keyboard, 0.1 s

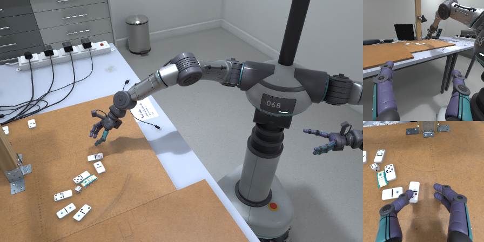R -295 664 704, -64 70 -32, -46 0 89, 30, tips 0 -21 96, 8 20 97, -8 20 97. L 395 608 635, -100 7 4, 5 9 99, 83, tips 0 50 96, 8 -49 97, -8 -49 97. Camera 726, 0 64 77, 100 1 0

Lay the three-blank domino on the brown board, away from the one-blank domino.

R> a1 f1 s8 i2 e3 l1
